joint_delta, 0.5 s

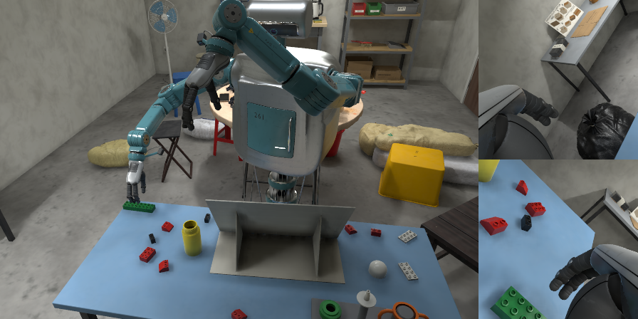R joints 15 64 -27 95 66 -40 -6, 461 -402 70, 0 0 -100, 94 35 0, 48, tips 15 15 124, 24 78 125, 6 78 125. L joints 108 4 -51 66 50 -109 46, 570 48 549, 0 0 -100, -100 0 0, 96, tips 15 12 123, 21 -106 124, 4 -106 125. Torso joints 340. Base. Camera 1133 511 859, -72 -47 -52, -53 85 -3

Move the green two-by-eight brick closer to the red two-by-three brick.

R505487494477501508484500t500500500i500500500m500500500 L500500500499500500500500
